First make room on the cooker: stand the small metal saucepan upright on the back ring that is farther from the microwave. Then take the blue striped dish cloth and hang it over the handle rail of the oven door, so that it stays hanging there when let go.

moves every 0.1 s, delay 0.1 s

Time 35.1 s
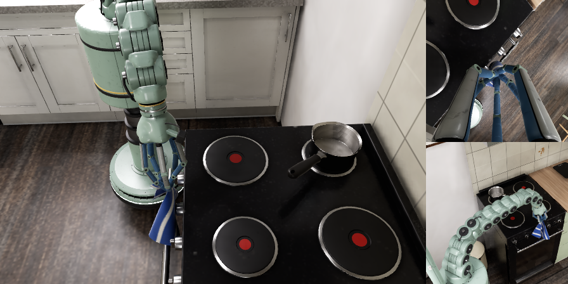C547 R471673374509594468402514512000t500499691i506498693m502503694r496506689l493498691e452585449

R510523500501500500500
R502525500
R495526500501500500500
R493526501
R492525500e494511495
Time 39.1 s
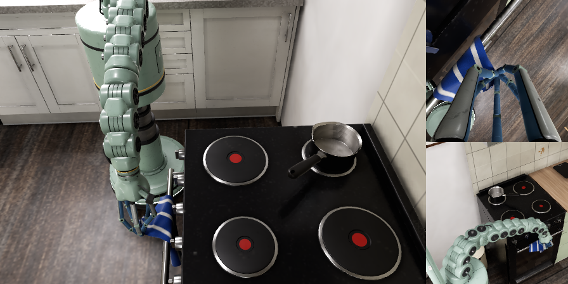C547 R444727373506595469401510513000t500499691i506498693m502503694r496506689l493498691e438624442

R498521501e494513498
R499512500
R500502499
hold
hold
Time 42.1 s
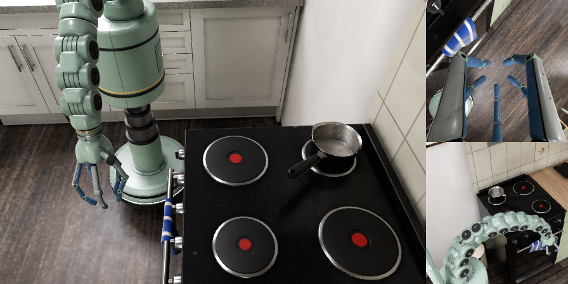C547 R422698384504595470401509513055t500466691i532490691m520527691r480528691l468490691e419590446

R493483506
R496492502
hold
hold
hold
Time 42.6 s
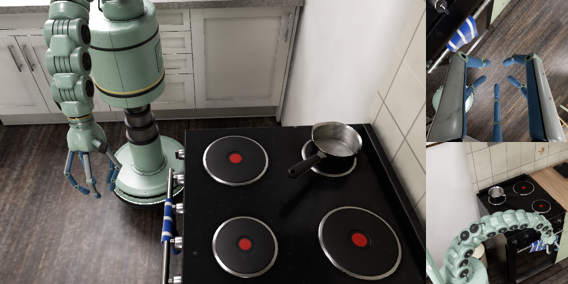C547 R419691387504596473401508513055t500466691i532490691m520527691r480528691l468490691e415582449

hold
hold
hold
R500500500
hold
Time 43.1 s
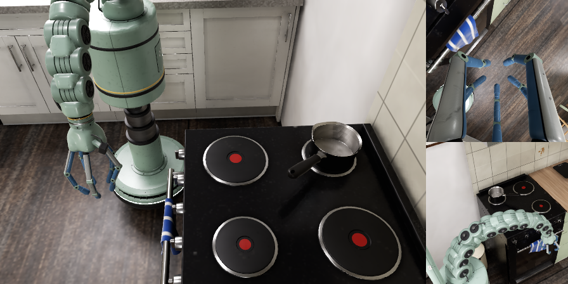C547 R419691387504596473401508513055t500466691i532490691m520527691r480528691l468490691e416582449

hold
hold
hold
hold
hold
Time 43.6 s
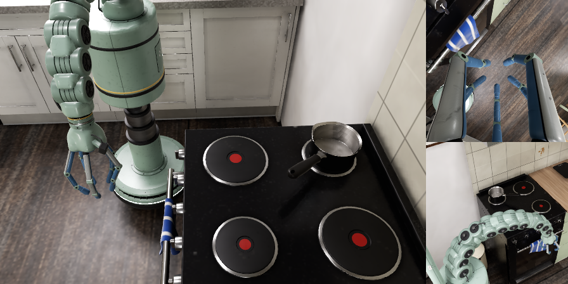C547 R419691387504596473401508513055t500466691i532490691m520527691r480528691l468490691e416582449

hold
hold
hold
hold
hold
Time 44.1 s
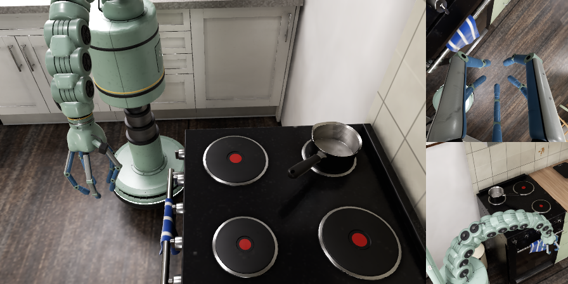C547 R419691387504596473401508513055t500466691i532490691m520527691r480528691l468490691e416582449

hold
hold
hold
hold
hold
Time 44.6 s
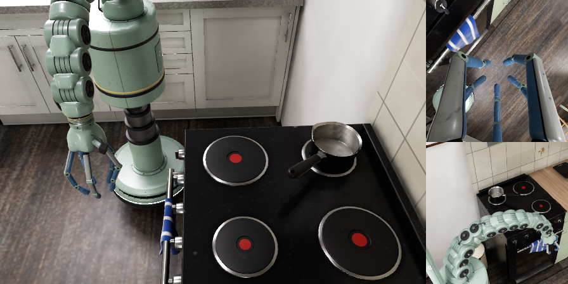C547 R419691387504596473401508513055t500466691i532490691m520527691r480528691l468490691e416582449

done
